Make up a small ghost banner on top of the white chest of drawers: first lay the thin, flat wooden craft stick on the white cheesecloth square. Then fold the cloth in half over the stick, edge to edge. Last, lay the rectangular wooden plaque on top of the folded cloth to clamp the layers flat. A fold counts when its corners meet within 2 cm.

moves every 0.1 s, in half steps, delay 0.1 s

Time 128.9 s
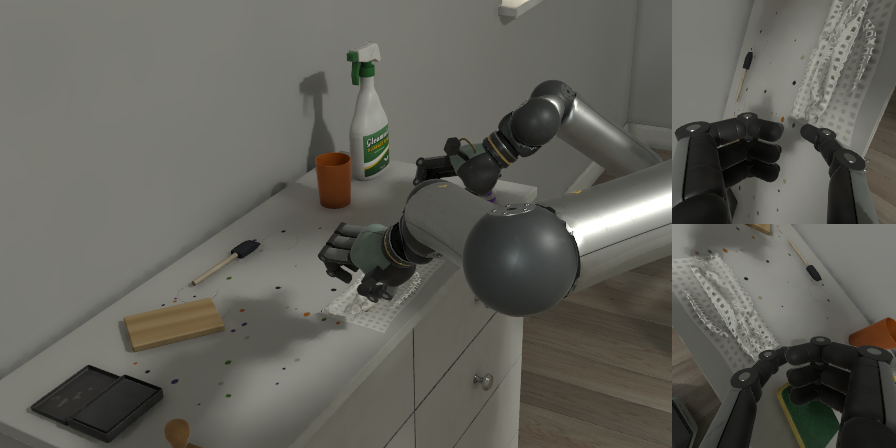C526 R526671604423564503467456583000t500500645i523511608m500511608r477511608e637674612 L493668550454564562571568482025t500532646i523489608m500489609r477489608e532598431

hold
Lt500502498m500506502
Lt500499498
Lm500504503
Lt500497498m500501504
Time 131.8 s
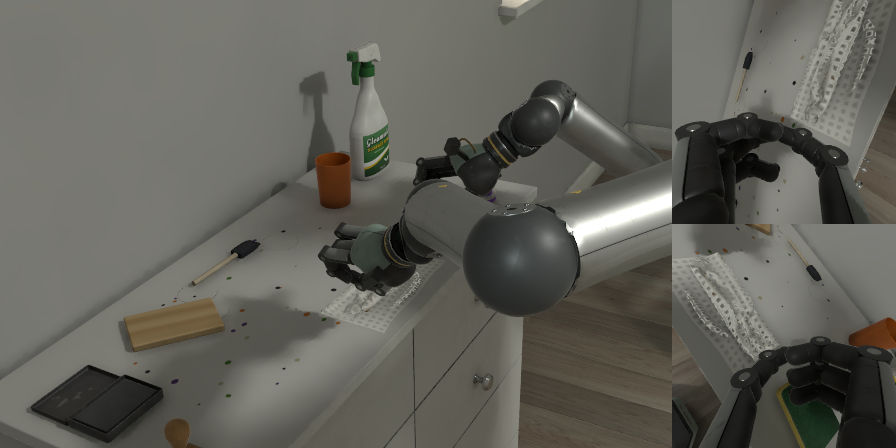C526 R526671604423564503467456583000t500498645i523511608m500511608r477511608e637674612 L493668550454564562571568482000t500499638i523489608m500488638r477489608e532598431

Rt500489501 Lt500482488m500506502
Rt500489501 Lt500483489m500506502
Rt500489501 Lt500484490m500506502
Rt500489500 Lm500506502
Rt500489500 Lt500489492m500506502
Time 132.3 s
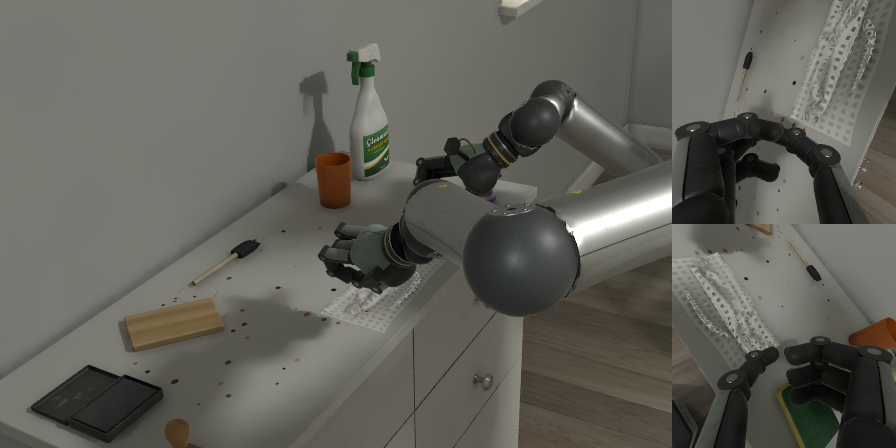C526 R526671604423564503467456583011t500482647i523511608m500511608r477511608e637674612 L493668550454564562571568482000t500492637i523489608m500480645r477489608e532598431

Rt500489499 Lt500491493m500505502
Rt500489499
Rt500489499 Lt500494494
Rt500489498
Rt500490498 Lt500495495
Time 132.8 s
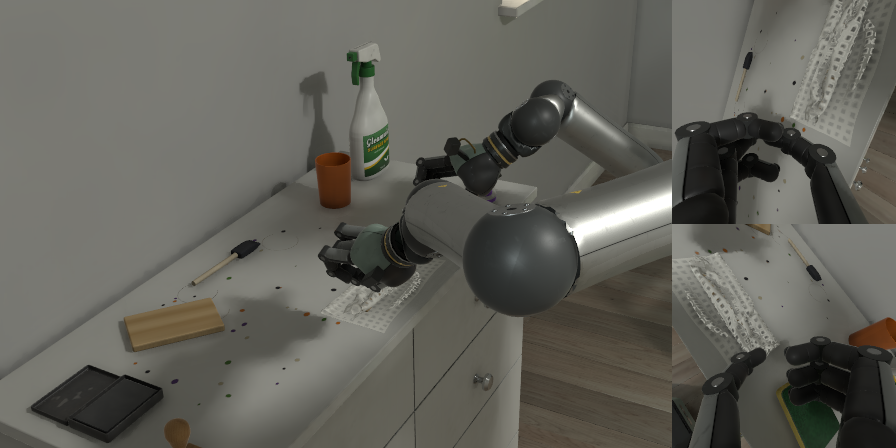C526 R526671604423564503467456583027t500467646i523511608m500511608r477511608e637674612 L493668550454564562571568482000t500486632i523489608m500478648r477489608e532598431

Lt500495495
Rt500497498m500494502 Lt500495495
Rt500500498 Lt500495495
Rt500502498m500496503 Lt500495495
Rt500503498m500499504 Lt500496495
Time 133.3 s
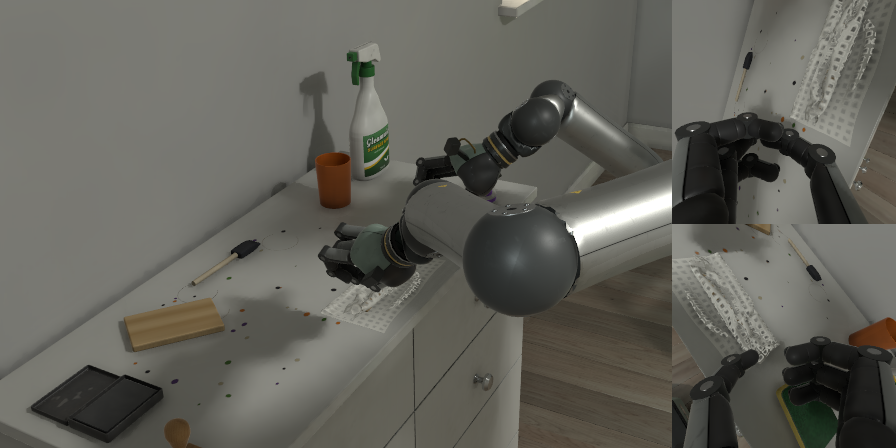C526 R526671604423564503467456583026t500463642i523511608m500506612r477511608e637674612 L493668550454564562571568482000t500484629i523489608m500478648r477489608e532598431

Rt500503498m500501504 Lt500496495
Rt500504498m500501504 Lt500496495
Rt500504498m500501504 Lt500496495
Rt500504498m500501504 Lt500496495
Rt500504498m500501504 Lt500496494
Rt500504498m500502504
Rm500502504 Lt500497495
Rt500501499m500502504 Lt500497494
Rm500502504
Rt500501500m500494502 Lt500497494
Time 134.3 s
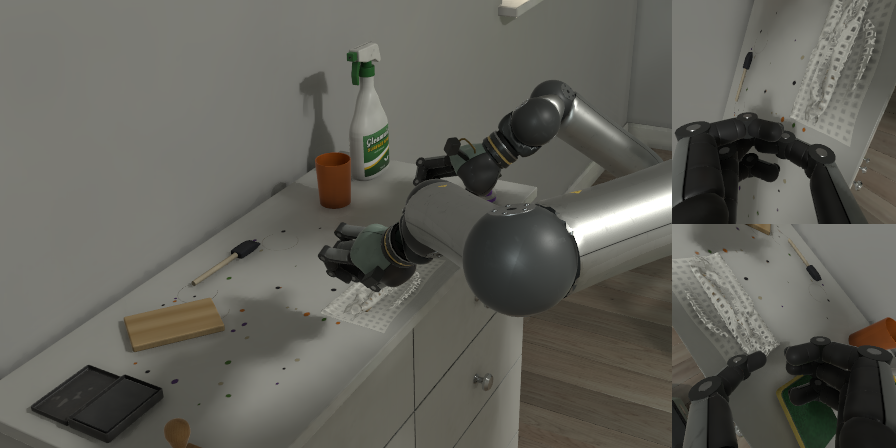C526 R526671604423564503467456583021t500471638i523511608m500510624r477511608e637674612 L493668550454564562571568482000t500480621i523489608m500480648r477489608e532598431

Rt500517499m500494502 Lt500497494
Rt500518498m500494502 Lt500497494
Rt500521494m500494501 Lt500497494
Rt500521492m500494501 Lt500497494
Rt500520491m500495502 Lt500497494
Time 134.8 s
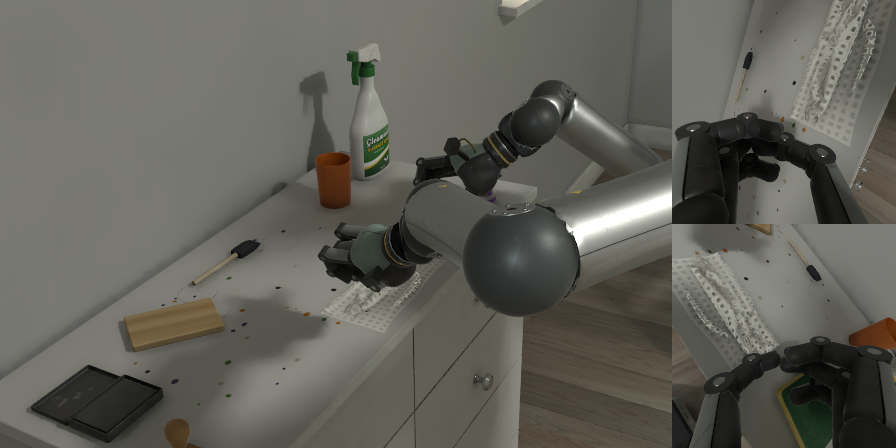C526 R526671604423564503467456583000t500490636i523511608m500504628r477511608e637674612 L493668550454564562571568482000t500479617i523489608m500480648r477489608e532598431

Rt500519490m500496502 Lt500497494
Rt500519489m500496502 Lt500498495
Rt500519489m500495502
Rt500519489m500495502 Lt500498495
Rt500519488m500494502 Lt500498495
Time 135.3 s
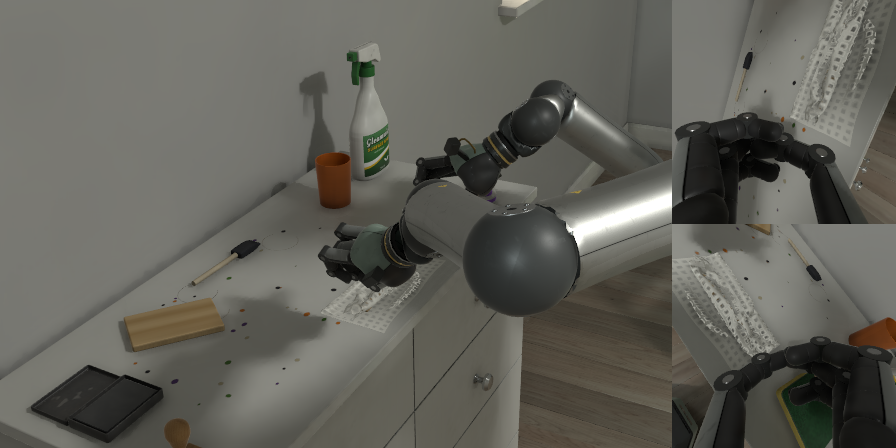C526 R526671604423564503467456583000t500497637i523511608m500509634r477511608e637674612 L493668550454564562571568482000t500479613i523489608m500481648r477489608e532598431

Rt500519488m500494502 Lt500498495
Rt500519488m500494502 Lt500498495
R503500500501498498500t500519488m500494502
R503500500504496498500t500519488m500494502e494492510 L503500503497502500500
R501502498508492496500t500519488m500494502e491484523 L503502503494502500500t500499498
R500506497513486490500t500517489m500494502e481470539 L502506504492502501500t500499498
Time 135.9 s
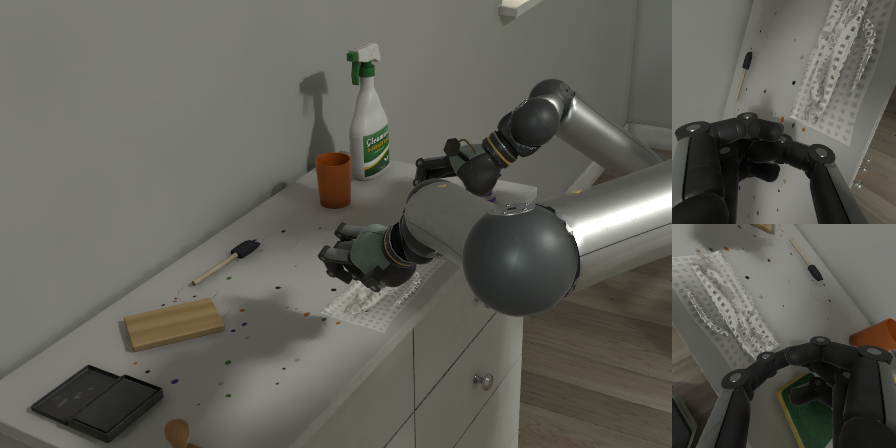C526 R526671604424565503464455582000t500501639i523511608m500513639r477511608e636673615 L493669550455565562571568481000t500478609i523489608m500482647r477489608e532598432

R498510496517482489500t500516490m500494502e476458547 L502510507487504502500t500499497
R497514497520480486500t500515490m500494502e474456546 L502512507483506501500e482482534
R495514496523478485500m500494502e469452542 L502514507480506502500t500499498e479480543
R497512495523478485500m500495502e469450539 L501516508480506502500t500499499e478482547
R498514493523478485500m500495502e469448537 L502520507479506500500
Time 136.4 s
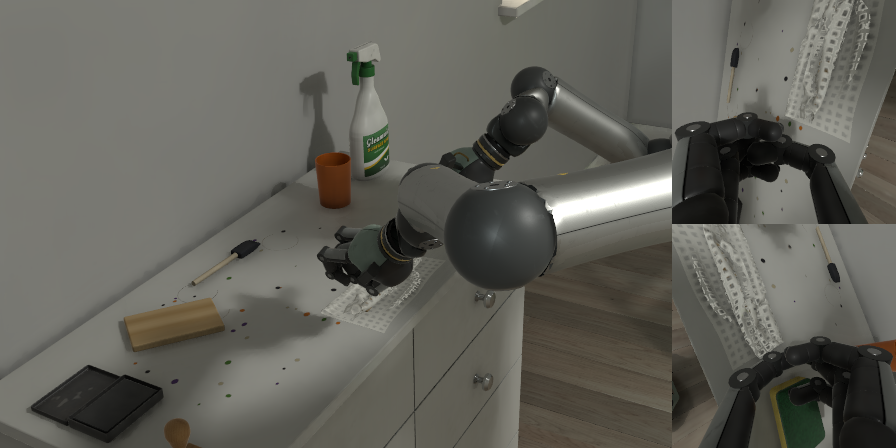C526 R524674603431572502447447567000t500508637i523511608m500520645r477511608e630663624 L493672551456571555569566470000t500478608i523489608m500482647r477489608e528594439

R497512495521478484500e469444537 L501518508479506500500t500499498
R497512495521476484500t500506494e467438535 L502516510477506502500
R497514495523478485500t500505495e468440528 L501516508477506502500t500499499
R497514495522478487500t500505495e468442520 L502516507480506502500t500499500
R497512495520480486500t500505495e469448515 L503512505484504500500t500499500
